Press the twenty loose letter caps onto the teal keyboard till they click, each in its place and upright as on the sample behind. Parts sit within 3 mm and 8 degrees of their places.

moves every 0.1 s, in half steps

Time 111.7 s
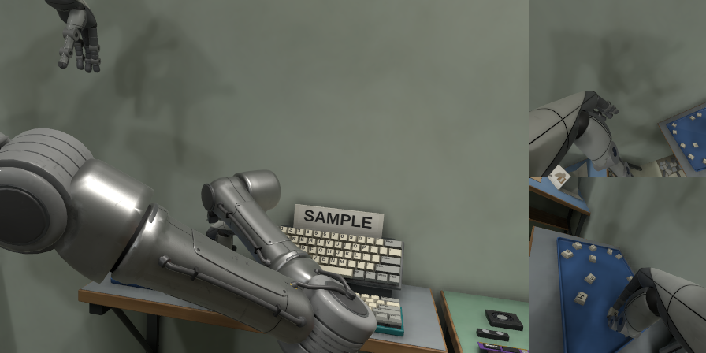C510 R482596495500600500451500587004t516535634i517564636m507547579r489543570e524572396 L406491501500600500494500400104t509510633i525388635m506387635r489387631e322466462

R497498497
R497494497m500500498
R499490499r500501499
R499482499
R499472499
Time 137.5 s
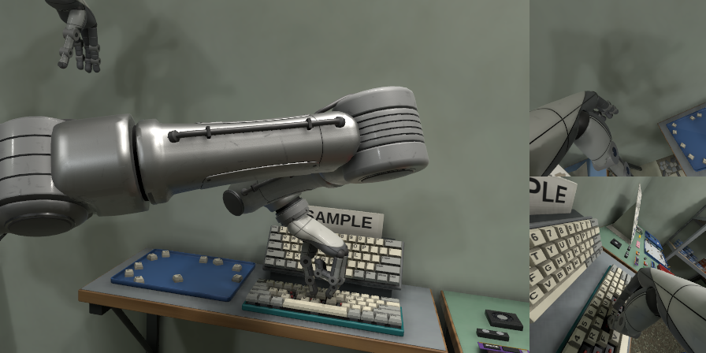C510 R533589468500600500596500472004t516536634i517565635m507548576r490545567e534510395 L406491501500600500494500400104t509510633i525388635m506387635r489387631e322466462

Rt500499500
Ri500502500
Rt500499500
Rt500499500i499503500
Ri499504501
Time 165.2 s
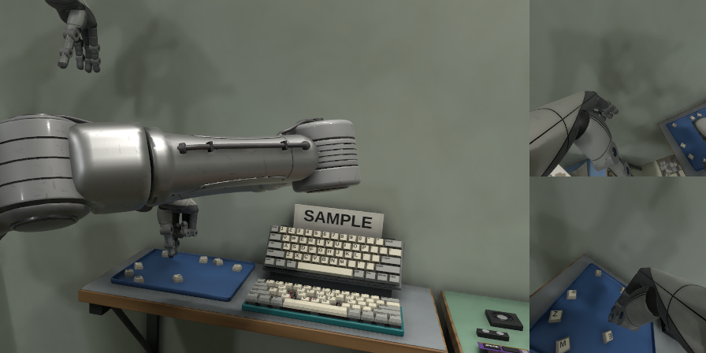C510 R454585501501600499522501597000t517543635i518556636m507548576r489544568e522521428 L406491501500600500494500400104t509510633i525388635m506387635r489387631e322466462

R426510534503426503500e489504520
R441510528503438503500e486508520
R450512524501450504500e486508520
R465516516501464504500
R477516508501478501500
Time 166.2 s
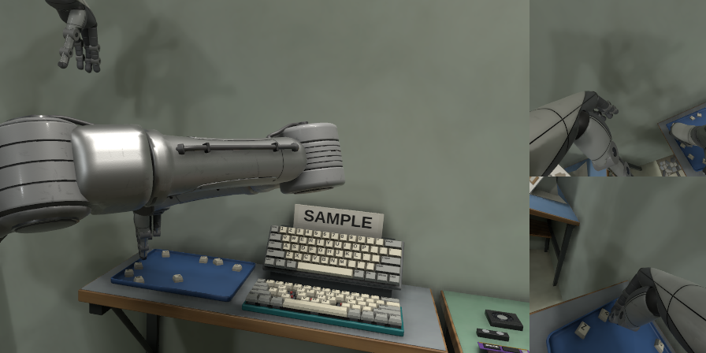C510 R438590509500600500466500594000t517543635i518556636m507548576r489544568e518523433 L406491501500600500494500400104t509510633i525388635m506387635r489387631e323466461

R490506496
R484514496
R487516496
R494514497
R503508497
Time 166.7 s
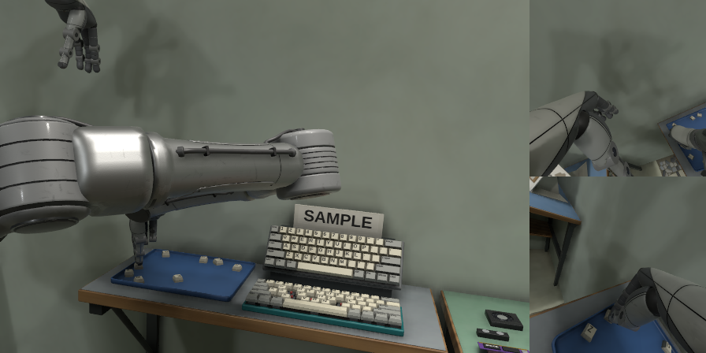C510 R436594509500600500466500594000t517543635i518556636m507548576r489544568e517526435 L406491501500600500494500400104t509510633i525388635m506387635r489387631e323466461

R507502496
R510502496
R510502496
R506496497
R503488497
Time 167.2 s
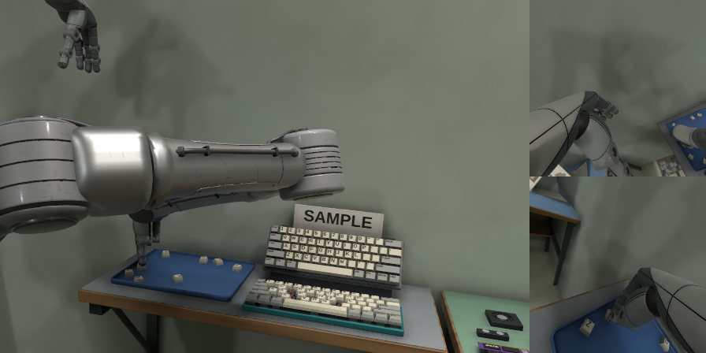C510 R438594509500600500466500594000t517543635i518556636m507548576r489544568e518525433 L406491501500600500494500400104t509510633i525388635m506387635r489387631e323466461

R504484499t500500499i500500499m500500501
R508482500t499493499i499508500m500499503r500500502
R506486500t498490500i498514501m500500504r500500503
Rt498490500i498512500r500500503
Ri499506500
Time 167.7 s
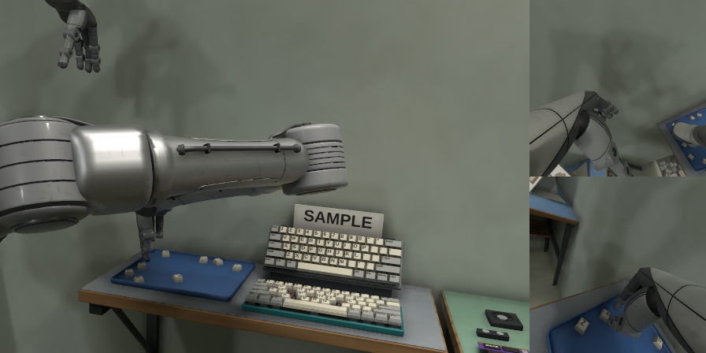C510 R440591509500600500466500594007t516534634i516568636m507547580r489544571e519523432 L406491501500600500494500400104t509510633i525388635m506387635r489387631e323466461

hold
hold
hold
R493506496
R487516493
R489520494
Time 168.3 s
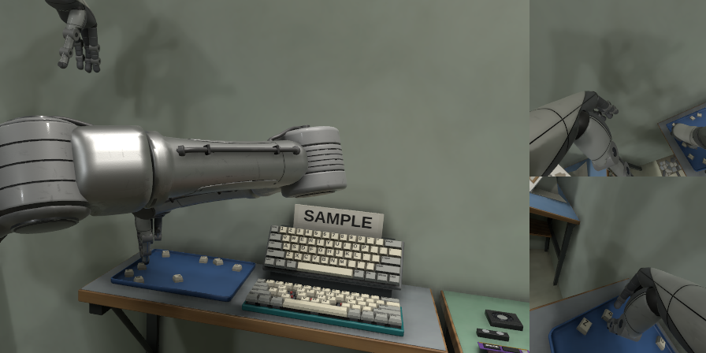C510 R438593508500600500466500594010t515532634i516569636m507548580r489544571e518525433 L406491501500600500494500400104t509510633i525388635m506387635r489387631e323466461

R494518497
R497514497
R497510497
hold
hold
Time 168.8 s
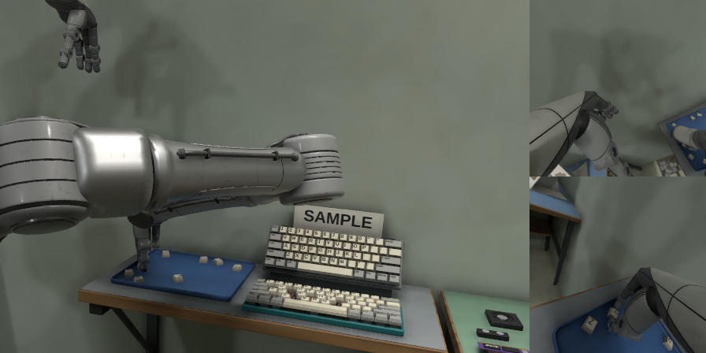C510 R438596508500600500466500594010t515532634i516569636m507548580r489544571e518527433 L406491501500600500494500400104t509510633i525388635m506387635r489387631e323466461

Rt500502500i500498500
Rt501505500i501495500
hold
Ri501495499m500499499r500500499
Rt500503500i500496499m500499497r500500498
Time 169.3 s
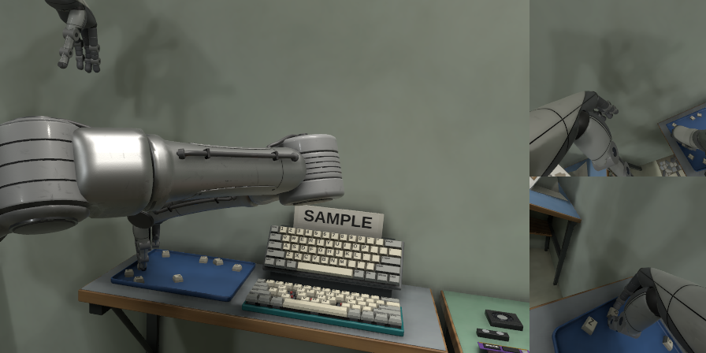C510 R438596508500600500466500594004t516536634i517565636m507547580r489544571e518527433 L406491501500600500494500400104t509510633i525388635m506387635r489387631e323466461

Rt500503499r500500497
R499498499m500500497
R499492499
R499486499r500500499
R497476497
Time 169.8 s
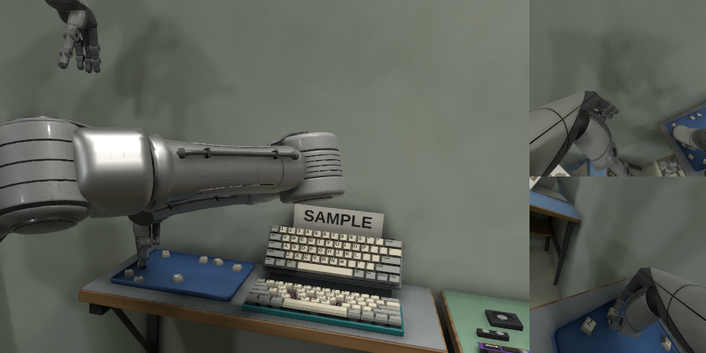C510 R438594508500600500466500594003t516536634i517564636m507547576r489544568e518526433 L406491501500600500494500400104t509510633i525388635m506387635r489387631e323466461

R497472497
R497480497
hold
hold
hold
R506488497500496500500
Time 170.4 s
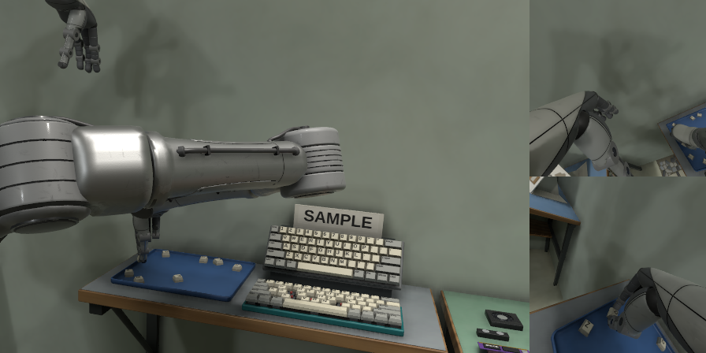C510 R438591508500600500466500594003t516536634i517564636m507547576r489544568e518524433 L406491501500600500494500400104t509510633i525388635m506387635r489387631e323466461

R513478493500494500500
R525474486500490500500e514468477
R537478480500486500500
R551482477500482500500
R559484475500478500500
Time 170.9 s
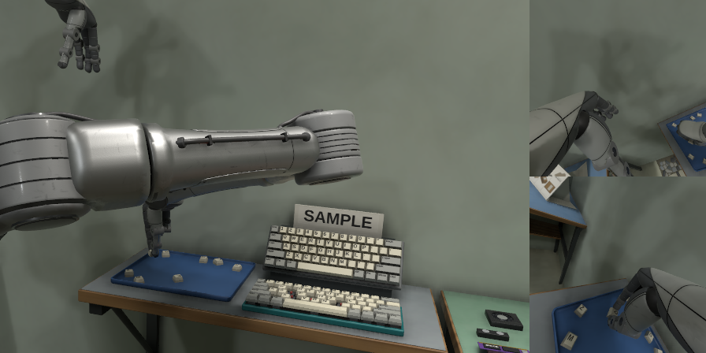C510 R446586505500600500456500590003t516536634i517564636m507547576r489544568e523517425 L406491501500600500494500400104t509510633i525388635m506387635r489387631e322465462

R568484472500474500500
R575486468500470500500
R582488463499468499500
R586490462499468499500
R588492463497468500500
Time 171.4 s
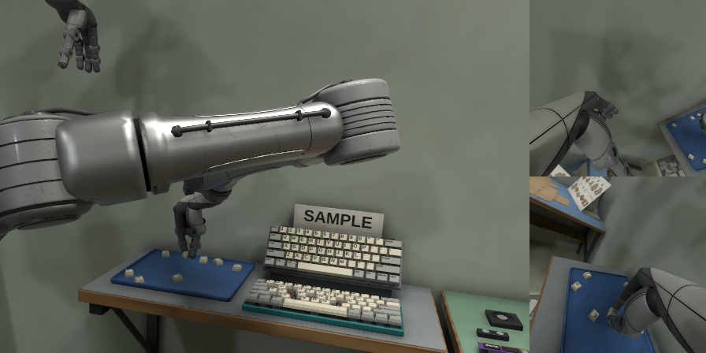C510 R467584496500600501433499574003t516536634i517564636m507547576r489544568e530506407 L406491501500600500494500400104t509510633i525388635m506387635r489387631e322466462

R591494463497468500500
R589496462497466500500
R586498462499466499500
R582500463499466499500
R576502466497468500500
